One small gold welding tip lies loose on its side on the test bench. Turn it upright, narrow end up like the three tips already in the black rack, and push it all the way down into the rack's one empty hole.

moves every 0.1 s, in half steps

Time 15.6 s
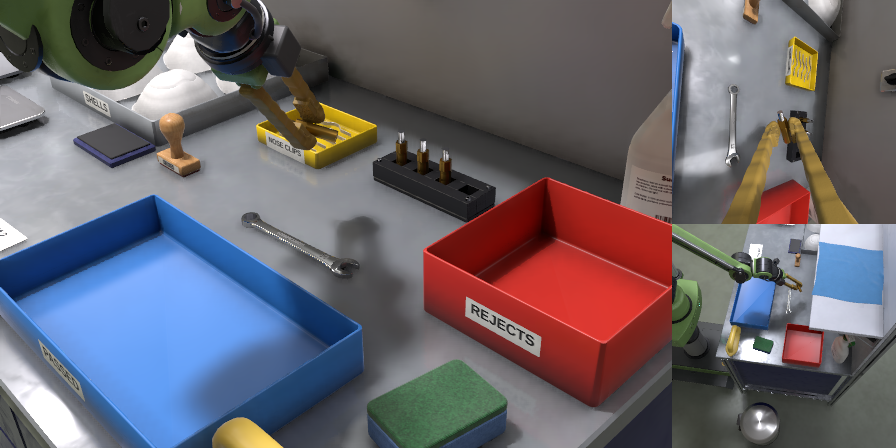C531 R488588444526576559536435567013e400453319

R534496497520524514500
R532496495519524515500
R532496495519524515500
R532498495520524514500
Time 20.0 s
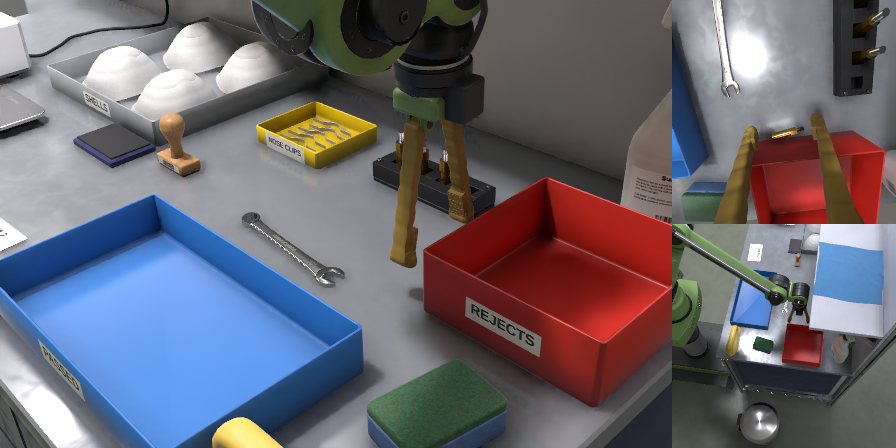C531 R518610420501600503566498575080e429465340

R506512492493498503500
R502504494
hold
hold
hold
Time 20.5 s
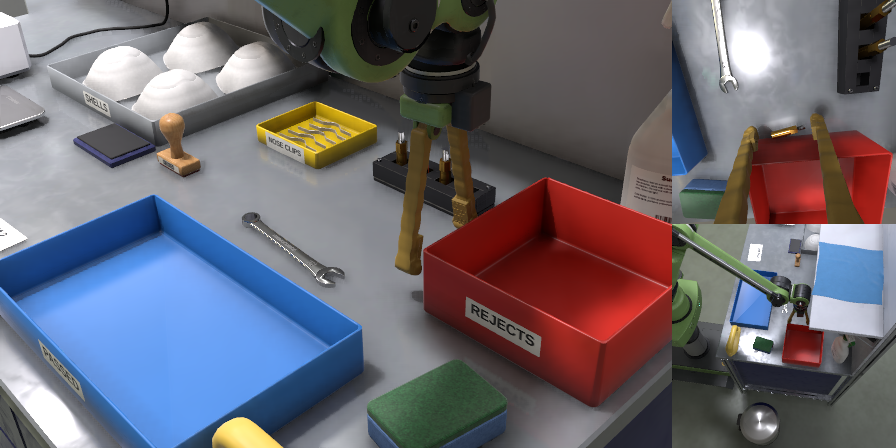C531 R518611419500600500566500575080e431466341

R498498499
hold
R501500498
R504502498500502500500
R504504498500504500500
R505504496500504500500
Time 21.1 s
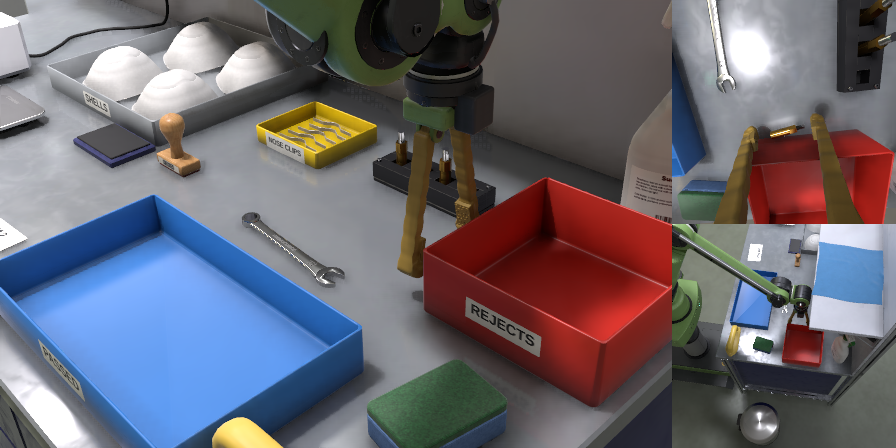C531 R519612419500600500567500574080e432467342

R505504496500504500500
R505506496500504500500
R505508496500504500500
R505508496500504500500
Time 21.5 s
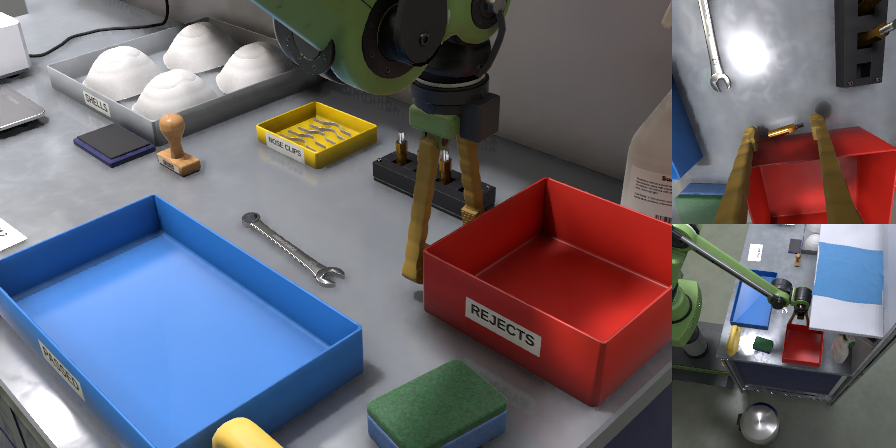C531 R521614418500600500569500572080e434468343

R502508497500504500497
R501508498
R501508498
R501506498500502500500
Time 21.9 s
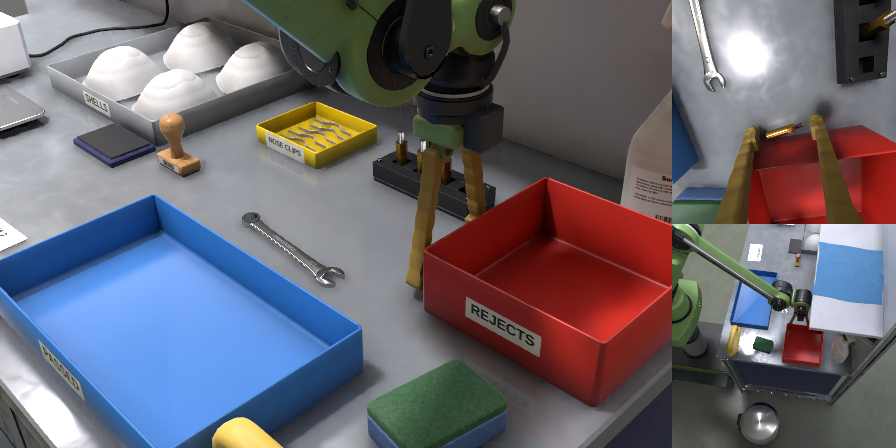C531 R521616418500600500570500571077e435469343

R499504497
hold
hold
R498498499500500500481
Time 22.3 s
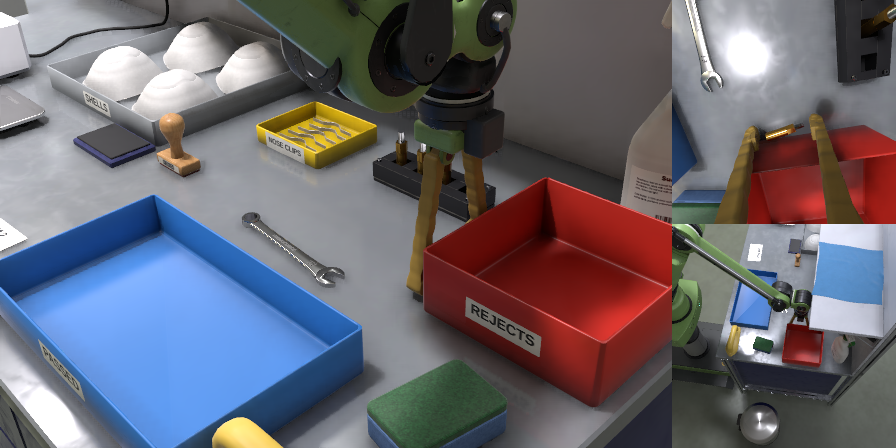C531 R521617418500600500571500571077e435469344

hold
hold
hold
hold
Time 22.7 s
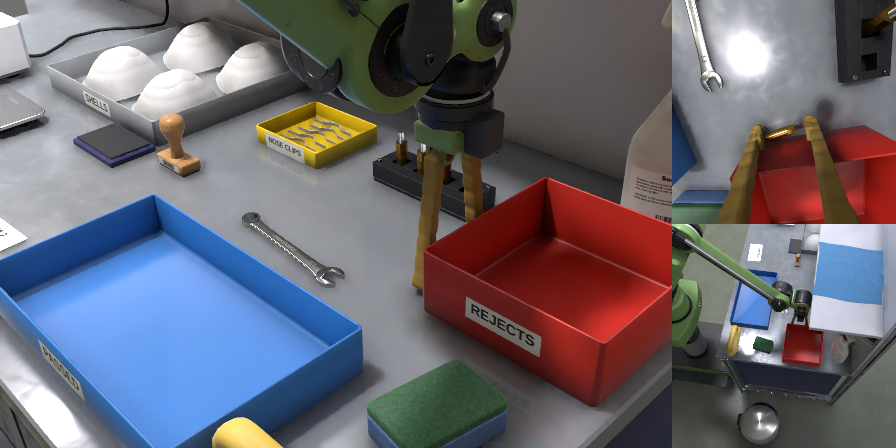C531 R521617418500600500571500571060e436469344

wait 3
R498496503
R495496507500498500500
R493496507
R489496509500496500500
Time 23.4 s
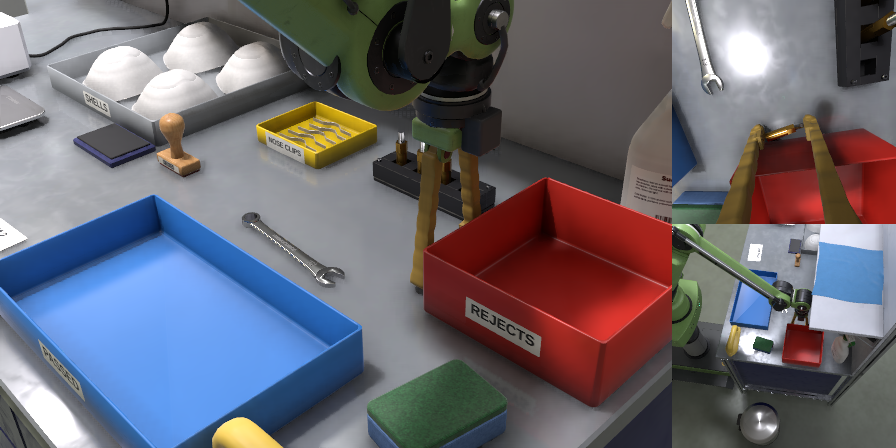C531 R521617419499600500570500571060e435469344

R484498513501494498500
R483498515501494498500
R481498516500494500500
R483498518500494500500
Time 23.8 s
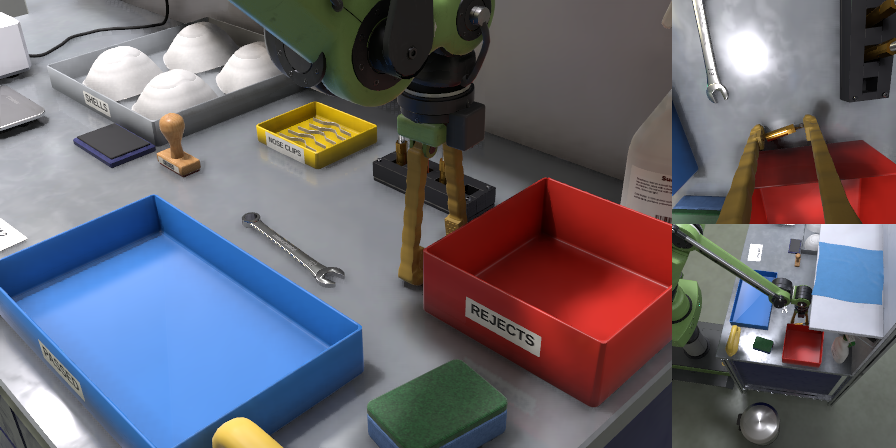C531 R517617422500600500567500574060e434469345

R484496516500496500500
R485496511500496500500
R489498509
R493498507500498500500
